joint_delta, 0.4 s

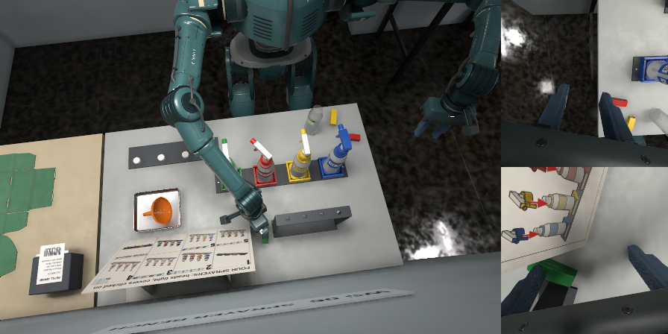R joints 87 15 -131 57 -69 46 100, 585 -147 26, 12 6 -99, -88 -46 -13, 108. L joints 106 76 -103 109 -88 83 18, 434 375 254, 14 -4 -99, -26 -97 0, 40. Torso joints 439. Base. Camera 749 -167 1021, -34 3 -94, 13 99 -1

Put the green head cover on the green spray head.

R514511484551485491535499 L500499500499500500500500 B500500500
